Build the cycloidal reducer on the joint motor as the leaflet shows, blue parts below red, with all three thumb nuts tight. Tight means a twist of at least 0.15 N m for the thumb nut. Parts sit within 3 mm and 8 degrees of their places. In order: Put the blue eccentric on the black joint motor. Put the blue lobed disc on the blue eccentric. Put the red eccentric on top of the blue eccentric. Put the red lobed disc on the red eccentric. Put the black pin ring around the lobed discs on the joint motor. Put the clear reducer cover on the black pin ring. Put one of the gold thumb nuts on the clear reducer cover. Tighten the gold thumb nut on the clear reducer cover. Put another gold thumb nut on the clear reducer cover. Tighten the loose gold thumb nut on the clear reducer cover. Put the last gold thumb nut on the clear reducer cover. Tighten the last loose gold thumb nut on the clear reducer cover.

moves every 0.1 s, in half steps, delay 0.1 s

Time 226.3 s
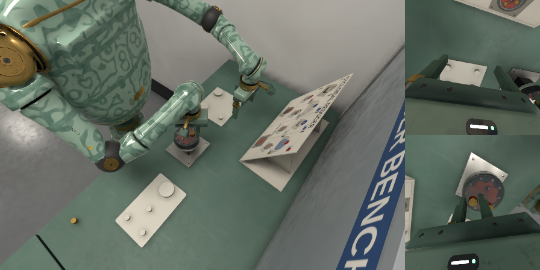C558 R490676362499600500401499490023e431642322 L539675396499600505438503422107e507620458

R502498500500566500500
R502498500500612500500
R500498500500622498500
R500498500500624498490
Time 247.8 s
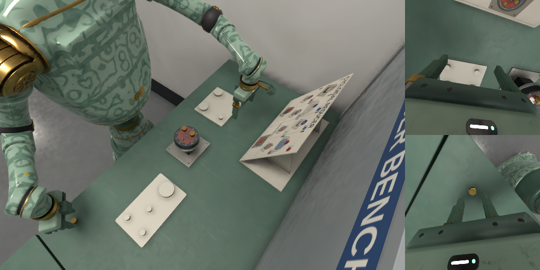C558 R388692287500600501468499595040e349643350 L539675396499600505438503422107e507620458

R498502500500500500500
hold
R500502502
R498512504e513506511
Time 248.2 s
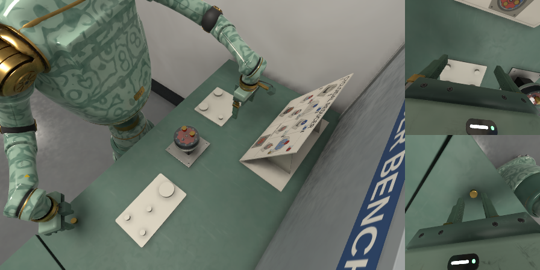C558 R388693286500600501467499594040e350643350 L538675396499600505438503422107e507620458

R496524504e529514522
R496530502e537516524
R496526500e533514520
R498522500e527512516
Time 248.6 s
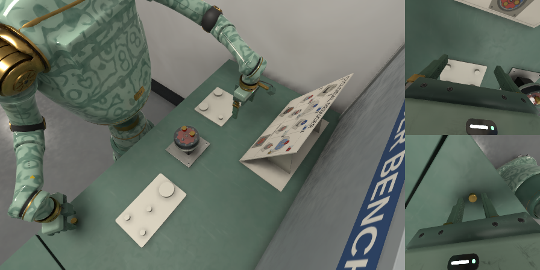C558 R387698287500600501467499594040e355646354 L539675396499600505438503422107e507620458

R498518500e523510512
R498510500e516506507
R498504500
hold
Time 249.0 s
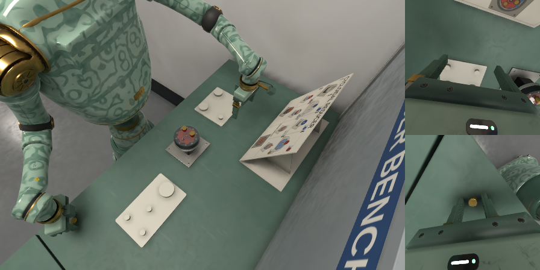C558 R386701287500600501467499594040e360648356 L539675396499600505438503422107e507620458

R500500500500500500470
hold
hold
hold
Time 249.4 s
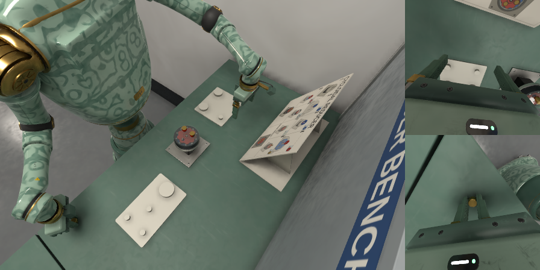C558 R387701287500600501467499594019e360648356 L538675396499600505438503421107e507620458

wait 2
R500478500e500500500
R502458504e500500500
R517446515500494500500e504500504
R536448530500488500500e498498506
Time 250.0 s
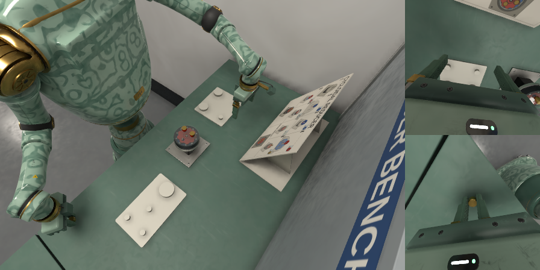C558 R387696287500600501466499594019e360648356 L538675396499600505438503422107e507620458

R563456548500482500500e492496505
R582468563500476500500e492496501
R594472570502474500500e495500492
R596474568502474500500
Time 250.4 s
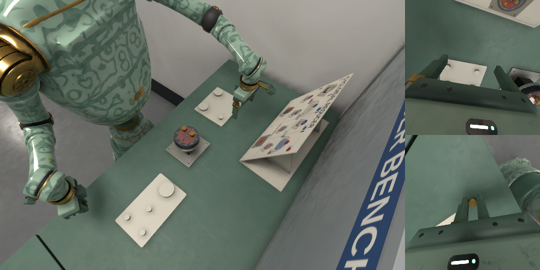C558 R404686300500600500451500587019e359647357 L538675396499600505438503421107e507620458

R598474568502472498500e495506450
R596474570502472498500
R594474570502472498500
R594472570502472498500
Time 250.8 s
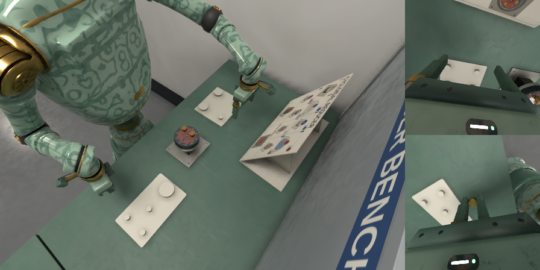C558 R422682313499600500437500578019e359648348 L538675396499600505438503422107e507620458

R598470572502472498500e563506356
R597470574502472498500e595492330
R594472570502472500500e628480346
R592472566504474500500e647476395
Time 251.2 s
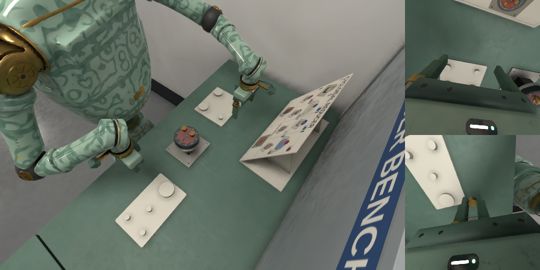C558 R442676328500600499423500563019e372649319 L538675396499600505438503421107e507620458

R594470566504474500500e654474442
R598468570502474500500e652474478
R598468570502472500500e642476507
R596472570502472498500e626478528
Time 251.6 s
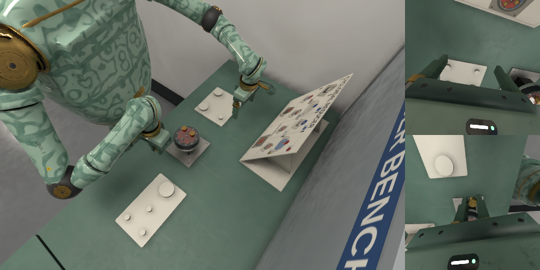C558 R462670343499600500412499547019e403644303 L539675396499600505438503422107e507620458

R586482566502476498500e602484543
R573494557500480498500e573492551
R546514535500486498500
R523530517
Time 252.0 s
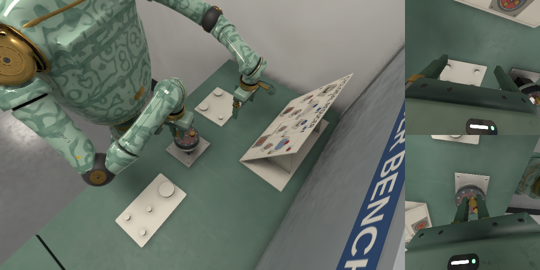C558 R479668356499600500405499532019e426640311 L539675396499600505438503422107e507620458

R506528504
R502518502
R500510502
R498508500
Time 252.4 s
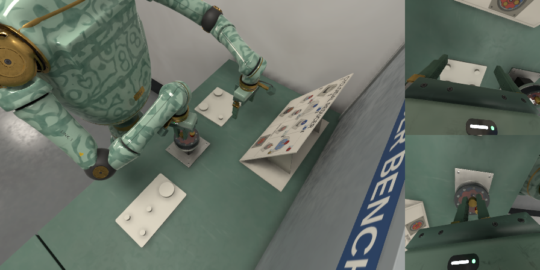C558 R480673357500600500405500531019e424643316 L538675396499600505438503422107e507620458

hold
hold
R500500500
hold
hold
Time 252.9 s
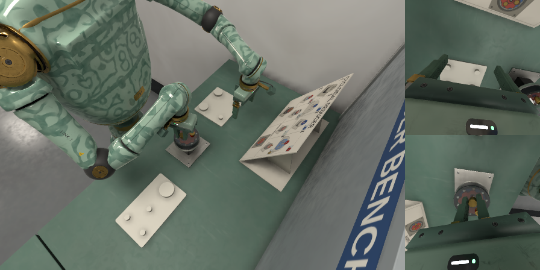C558 R480674357500600500405500531019e423644317 L539675396499600505438503422107e507620458

R498504500
R498508500
R500508500
R500506500500498500500
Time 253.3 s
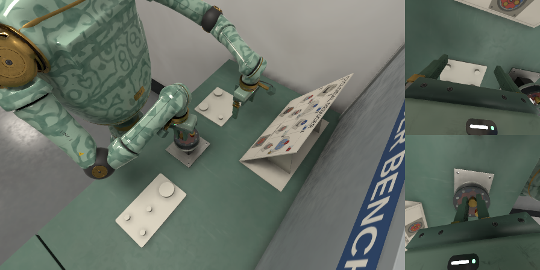C558 R480675357500600500405500531019e423644318 L539675396499600505438503422107e507620458

R500506500
R500506500
R500498500
hold
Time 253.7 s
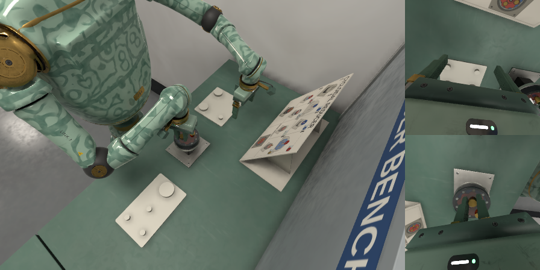C558 R480676357499600500405499530019e422645318 L538675396499600505438503422107e507620458

hold
hold
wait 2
R500500502500546500500
R498500502500594500500
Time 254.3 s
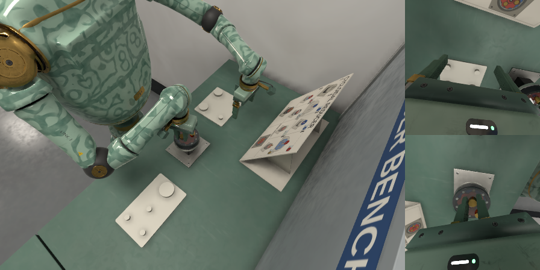C558 R480676357499600500405499530019e422645318 L539675396499600505438503422107e507620458

R498500504500614498500
R498500504500616498500e488512523
R500500504500616498500e495506512
R500500502500616500500e498502506
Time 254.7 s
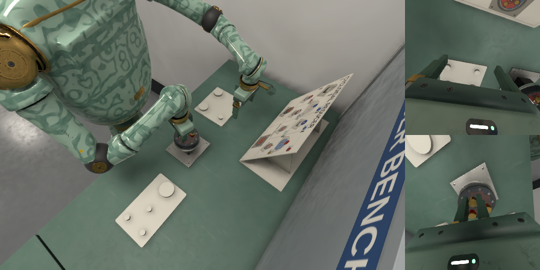C558 R479676356500600500449500586019e420647323 L539675396499600505438503422107e507620458

R500500502500614500500e498502504
R500500504500614500500e498500500
R500500504500614500500e500500500
R500500502500614500500e500502502
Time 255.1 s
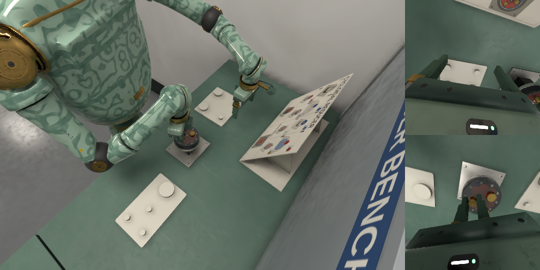C558 R478676356500600500530500595019e420648324 L538675396499600505438503421107e507620458

R500500502500614500500e500502504
R502500502500616500500e500500500
R502500502500614500500e500500502
R502500500500614500500e500500502
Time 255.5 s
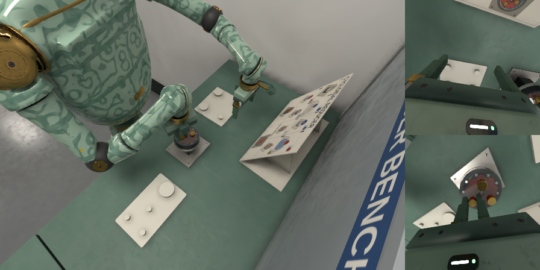C558 R476676357500600500591500542019e420648325 L539675396499600505438503422107e507620458

R502500500500616500500e500502502
R500500500498616500500e500502504
R500500500500614500500e500500502
R500500500500614500500e500498500
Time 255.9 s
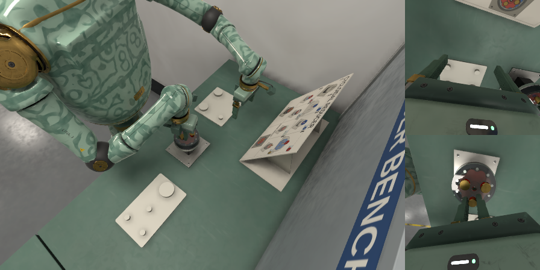C558 R476676358500600499592499461019e420648325 L539675396499600505438503421107e507620458

R500500500500614500500e500500498
R498500500500614500500e500500500
R498498500500614500500e498502506
R498498500500600500515e498502506
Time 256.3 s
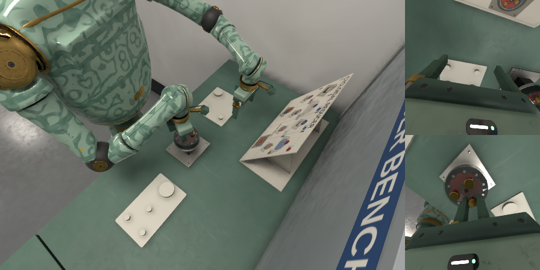C558 R478676359500600499534499406019e420648325 L539675396499600505438503422107e507620458

R498498500500520500509
R498498500500434500500e512488471
R500500498500388500500
R500500498500378500500
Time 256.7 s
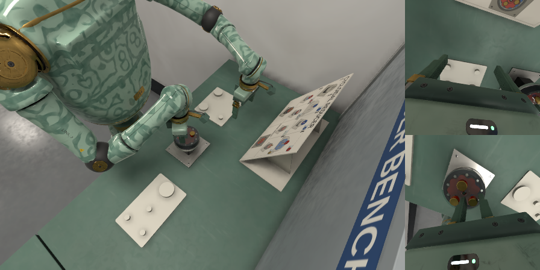C558 R478676359500600499516499401028e421647323 L538675396499600505438503422107e507620458

R500500500500380500500e517478461
R498500500500380500500
R498500500500380500500e509486479
R498498500500380500500e502498494
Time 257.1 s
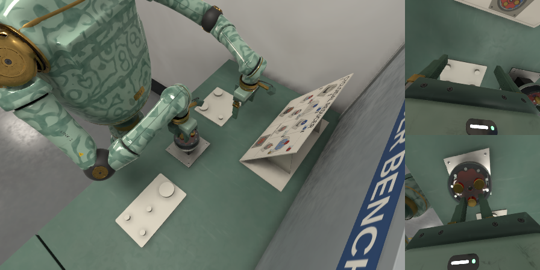C558 R477676358500600499586499450028e424643315 L539675396499600505438503421107e507620458

R498498500500380500500e500500500
R498500500500382500500e498502502
R498500500500380500500e498500502
R498500500500380500500e500500500
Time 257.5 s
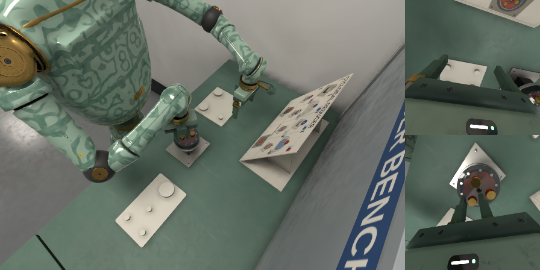C558 R477676356501600500594499534028e424642314 L539675396499600505438503422107e507620458

R500500500500380500500e500498498
R500500502500380500500e500502502
R500498500500378500500e500502502
R498498500500380500500e500500500
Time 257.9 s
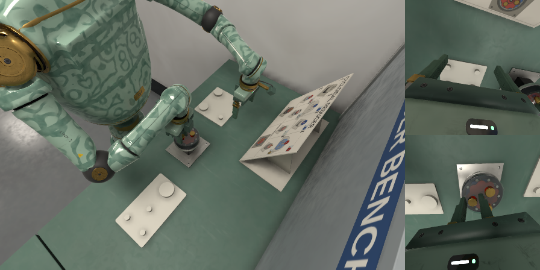C558 R478676355501600500523500597028e424642314 L538675396499600505438503422107e507620458

R498498500500380500500e500498496
R498500502500380500500e500500500
R500500500500380500500e500500502
R500500500500380500500e500500500
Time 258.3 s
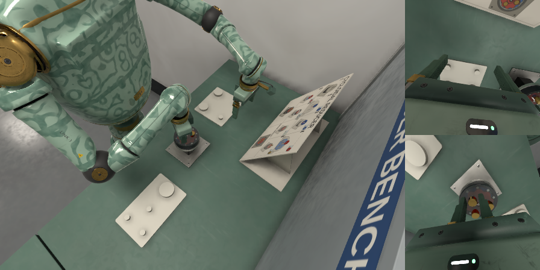C558 R479676356500600500450500586028e424642314 L539675396499600505438503421107e507620458

R498498500500380500500e500498498
R498498500500380500500e500500502
R500500500500378500500e500500502
R500502500500380500500e500500500
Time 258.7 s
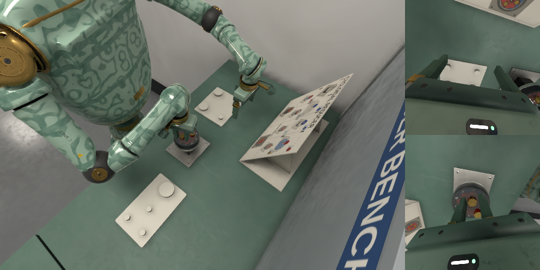C558 R480676357500600500401500516028e424642314 L539675396499600505438503422107e507620458

R500500500500380500500e502498496
R500498500500396500484
R500498500500476502500
R500498500500566500500
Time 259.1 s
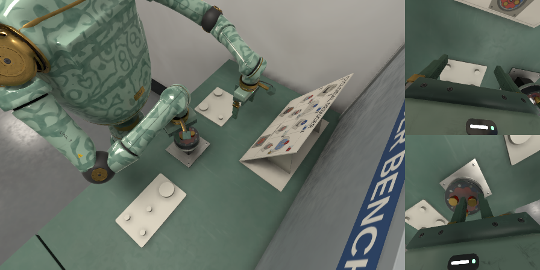C558 R479676359500600500422500437020e425641313 L538675396499600505438503422107e507620458

R500498500500614500500
R500498500500622500500
R500498502500624500500
R500498500500622498490
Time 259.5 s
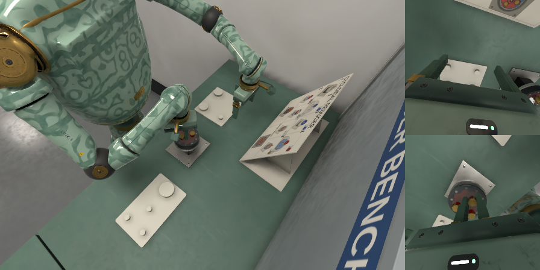C558 R480676358499600500400499495019e423645318 L539675396499600505438503421107e507620458

R500498502500622498500
R500498502500622498500e491510521
R500498502500622498500e498502504
R500498502500620498500e500500500
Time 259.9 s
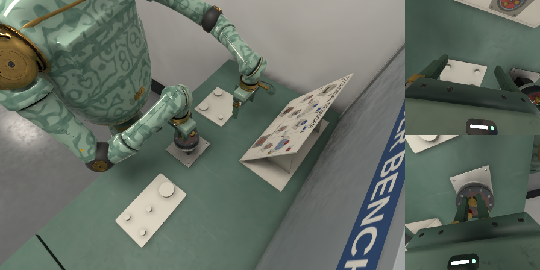C558 R480676356499600500433499575019e420648325 L539675396499600505438503422107e507620458

R498498502500620500500e500500498
R498498502500620500500e500500498
R498498502500620500500e500500500
R498498502500620500500e500498500
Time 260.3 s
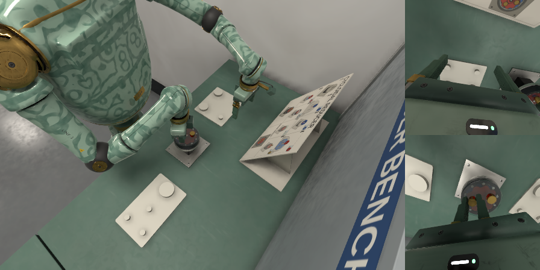C558 R478676355500600501515499599019e420648325 L539675396499600505438503422107e507620458

R500500502500620500500e500498500
R500500502500620500500e502500502
R500500502500620500500e502502500
R500498502500620500500e502500498
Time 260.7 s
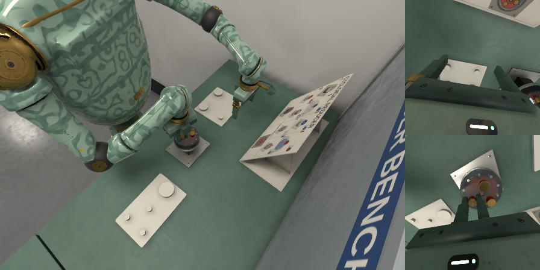C558 R477676356501600500585499552019e420648325 L538675395499600505438503422107e507620458

R500498502500620500500e500498500
R498498502500622500500e500498502
R498500502500620500500e502500500
R500500502500620500500e502500500
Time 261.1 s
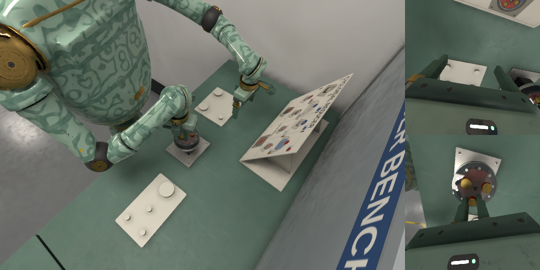C558 R476676358501600499595499467019e419648325 L539675396499600505438503422107e507620458

R500500502500620500500e500500502
R500500500500620500500e500500504
R500500500500620500500e497504508
R500500500500612500500
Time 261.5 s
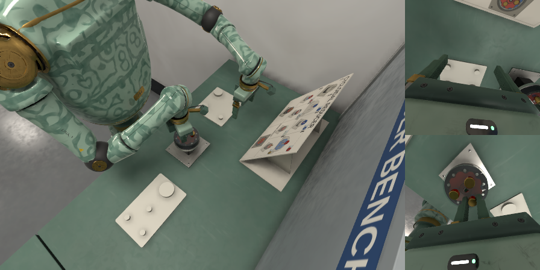C558 R477676359500600499536499407019e419648325 L538675396499600505438503422107e507620458

R500500500500572500500
R500500500500528500500
hold
hold
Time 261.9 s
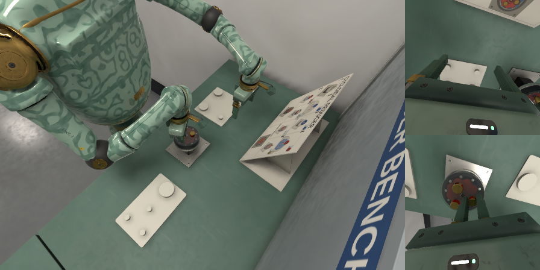C558 R478676359499600499482499402019e419649327 L538675396499600505438503422107e507620458

R500500500500454500515e505494482
R500500500500408500509
R500498500500388500500
R500498500500386500500e517480461
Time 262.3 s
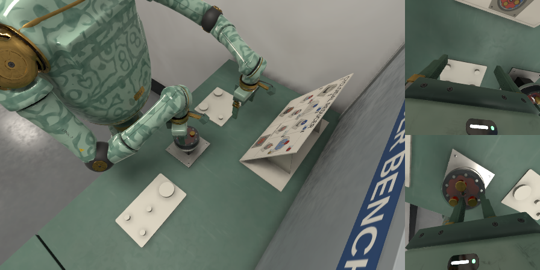C558 R478676359499600499514499401034e420648324 L538675396499600505438503421107e507620458

R498498500500386500500
R498500500500386500500
R498498500502388500500
R500498500502388500500e507490484
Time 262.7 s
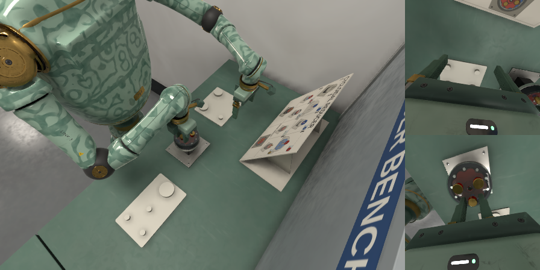C558 R476676358500600499583499444028e423644316 L539675396499600505438503421107e507620458

R500498500500388500500e502498496
R498500502500388500500e500502504
R498500502500386500500e500500502
R498500500500386500500e500500500
